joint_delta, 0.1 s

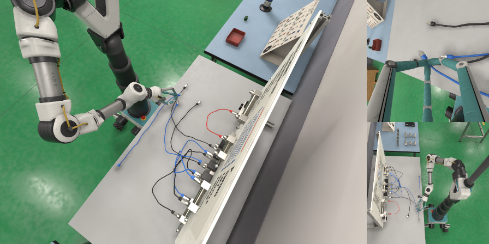R joints 48 42 -121 110 -34 -27 -96, 339 66 57, 33 67 -66, -29 -60 -75, 0, tips 0 -4 197, 5 2 198, -6 2 198. Torso joints 529. Base. Camera 709 -396 1038, -22 33 -92, 81 59 2

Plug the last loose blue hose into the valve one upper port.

R524514509581565369512517t500514494i480489490m522489490 B500500500
